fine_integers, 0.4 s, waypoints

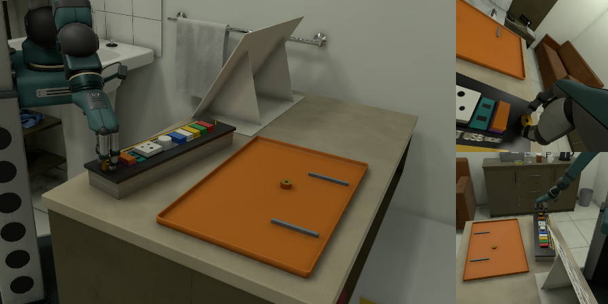R 83 -471 66, 0 0 -100, 2 -100 0, 7, tips 10 32 124, 21 63 126, 6 44 70. Base. Camera -97 -1274 475, 44 79 -43, 89 -46 6
8275,-47117,6600,31381,289,-22,655,985,3191,12441,2142,6258,12588,613,4435,6979,0,0,0

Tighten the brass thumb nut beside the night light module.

8239,-47062,6631,31386,296,-6,0,1696,2979,12361,1524,6325,12484,612,4430,6909,1,0,-1
